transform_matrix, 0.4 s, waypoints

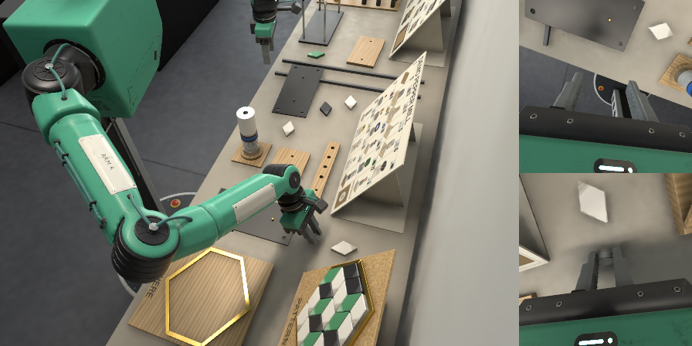R 611 -270 23, 39 -13 -91, -31 -95 0, 21. L 420 259 202, 0 0 -100, 0 -100 0, 61. Base. Camera 661 -842 975, -18 62 -77, 98 17 -10
right matrix: 0.866 -0.314 0.390 0.611 -0.286 -0.949 -0.130 -0.270 0.411 0.001 -0.912 0.023; gripper: 0.021
left matrix: 1.000 0.004 0.003 0.420 0.004 -1.000 0.001 0.259 0.003 -0.001 -1.000 0.202; gripper: 0.061
base: 0.000 0.000 0.000

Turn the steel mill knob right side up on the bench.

right matrix: 0.942 -0.314 0.120 0.613 -0.311 -0.949 -0.045 -0.270 0.129 0.005 -0.992 0.025; gripper: 0.014
left matrix: 1.000 0.002 0.001 0.420 0.002 -1.000 -0.002 0.259 0.001 0.002 -1.000 0.202
base: 0.000 0.000 0.001
